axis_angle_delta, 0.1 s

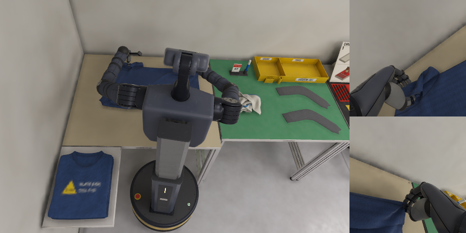R 716 -106 45, 20 -6 -98, 94 -27 21, 0, tips 13 45 121, 21 57 125, 4 55 123, -12 53 121, -28 55 109. L 675 395 61, 4 0 -100, -99 -16 -4, 32, tips 15 -23 124, 21 -70 125, 4 -70 125, -12 -70 121, -27 -73 109. Base. Camera -618 9 1338, 57 0 -82, 12 -99 9

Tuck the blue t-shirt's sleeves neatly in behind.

right position: 0.0 0.0 0.0; thumb: 0.3 0.6 -0.2; index: -0.1 -0.7 -0.3; middle: 0.0 0.0 0.0; ring: 0.0 0.0 0.0; little: 0.0 0.0 0.0
left position: -1.4 0.2 3.1; rotation: -0.13 0.96 -0.24 0.1; gripper: 3.2; thumb: 0.0 0.0 0.0; index: 0.0 0.0 0.0; middle: 0.0 0.0 0.0; ring: 0.0 0.0 0.0; little: 0.0 0.0 0.0
base: 0.0 0.0 0.0
